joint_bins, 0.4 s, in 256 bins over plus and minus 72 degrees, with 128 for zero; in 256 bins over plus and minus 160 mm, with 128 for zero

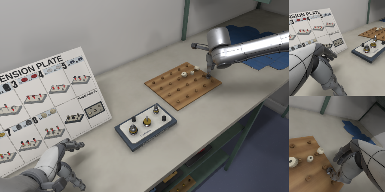R joints 45 90 -63 116 49 -83 115, 560 -565 56, 0 0 -100, 38 -93 0, 30, tips 15 28 134, 25 74 136, 7 74 135, -10 43 71. L joints 62 75 -72 117 -106 26 -134, 532 126 78, -6 -45 -89, -91 40 -14, 104, tips 9 10 133, 25 -112 135, 6 -113 135, -11 -113 131. Torso joints 681. Base. Camera 189 160 601, 56 -47 -68, -67 -74 -4

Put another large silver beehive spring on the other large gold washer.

128 128 128 128 127 128 128 76 128 128 128 128 128 128 128 128 128 128 128 128 128 128 128 128 128 128 128 255 128 128 128 128 128 128 128 128 128 128 128 128 128 128 128 128
